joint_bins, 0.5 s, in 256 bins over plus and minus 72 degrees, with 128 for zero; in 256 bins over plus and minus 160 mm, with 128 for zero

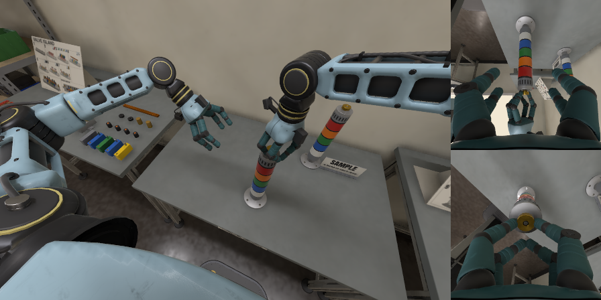R joints 122 7 -116 89 124 -73 109, 440 23 341, -1 0 -100, 76 -65 -1, 21, tips 18 -19 131, 19 19 131, -19 6 126, -19 -6 126. L joints 62 73 -59 108 121 -71 -150, 448 201 336, 3 -70 -72, 100 4 0, 80, tips 19 48 131, 19 -48 131, -19 -48 131, -19 48 131. Torso joints 755. Base. Camera 123 33 709, 57 26 -78, 41 -91 0

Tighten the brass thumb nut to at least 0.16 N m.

134 122 122 127 137 134 178 15 128 128 128 128 128 129 128 128 128 128 128 128 128 128 128 128 128 128 128 183 128 128 128 128 128 128 128 128 128 128 128 128 128 128 128 128
